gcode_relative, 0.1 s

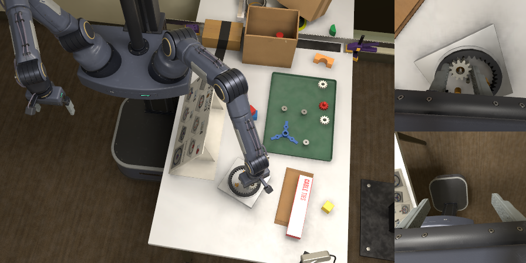R 409 -176 439, 0 0 -100, 0 -100 0, 110. L 454 525 45, -1 0 -100, 56 -83 -1, 39. Base. Camera 1100 454 1792, -44 -9 -90, -13 99 -4

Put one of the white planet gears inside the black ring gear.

T2 G91 G1 X0.0 Y0.0 Z0.0 A0.0 B0.0 C0.0 S48.8
